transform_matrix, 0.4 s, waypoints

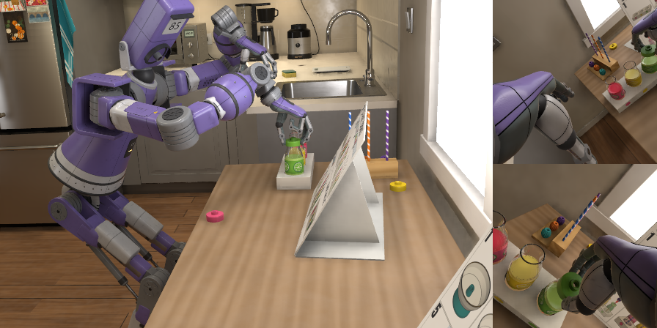R 615 -61 140, 0 0 -100, 97 26 0, 37, tips 14 17 124, 22 70 125, 5 69 125, -10 43 56. L 434 210 296, 0 0 -100, -100 0 0, 96, tips 15 12 123, 21 -106 124, 4 -106 125, -13 -107 122. Base. Camera 953 -1632 548, -29 92 -28, 96 28 -6
right matrix: -0.259 0.966 0.004 0.615 0.966 0.259 -0.004 -0.061 -0.005 0.002 -1.000 0.140; gripper: 0.037; thumb: 0.014 0.017 0.124; index: 0.022 0.070 0.125; middle: 0.005 0.069 0.125; ring: -0.010 0.043 0.056
left matrix: 0.000 -1.000 0.001 0.434 -1.000 0.000 0.001 0.210 -0.001 -0.001 -1.000 0.296; gripper: 0.096; thumb: 0.015 0.012 0.123; index: 0.021 -0.106 0.124; middle: 0.004 -0.106 0.125; ring: -0.013 -0.107 0.122
base: 0.000 0.000 0.000

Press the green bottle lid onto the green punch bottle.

right matrix: -0.259 0.966 0.005 0.616 0.966 0.259 -0.004 -0.061 -0.005 0.004 -1.000 0.137; gripper: 0.022; thumb: 0.017 0.057 0.112; index: 0.020 0.050 0.118; middle: 0.005 0.048 0.116; ring: -0.010 0.042 0.056
left matrix: 0.000 -1.000 0.000 0.434 -1.000 0.000 0.001 0.210 -0.001 0.000 -1.000 0.296
